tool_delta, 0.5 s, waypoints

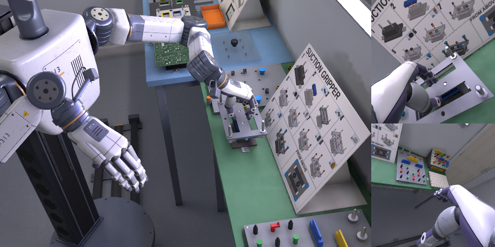R -202 626 605, 0 100 0, 89 0 -45, 96, tips 15 -12 123, 21 106 124, 4 106 125, -13 107 122, -28 104 102. L 91 850 1027, 0 100 2, -99 1 -10, 28, tips 15 -26 124, 24 -69 125, 7 -69 125, -10 -43 56, -22 -42 51. Base. Camera 1754, -6 64 76, 100 10 0

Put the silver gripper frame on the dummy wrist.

R500500500i500500500m500500500r500500500 L500500519500500500485t503473490i498514496m499514495r500501500l500500500 B500500500
